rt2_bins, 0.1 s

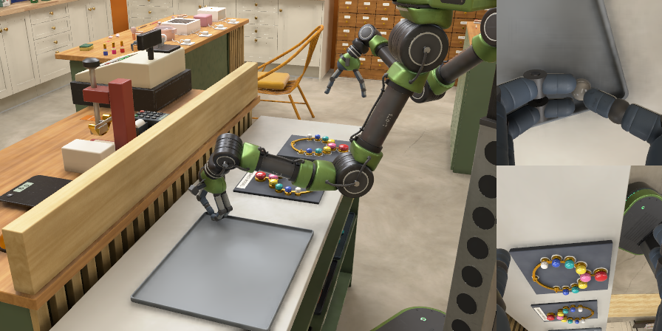R 700 -230 992, -14 22 -97, -84 -54 0, 126, tips 0 -75 146, 12 74 147, -12 74 147. L 425 611 834, -2 0 -100, 100 9 -2, 6, tips 0 12 127, 12 -11 129, -12 -10 129. Base. Camera -712 1380 1608, 72 -57 -41, -62 -79 0

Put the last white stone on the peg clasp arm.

0 128 128 128 128 128 128 0 128 128 128 128 128 128 128 128 128 126 128 128 128 128 128 239 128 128 127 128 128 127 128 128 127 128 128 128
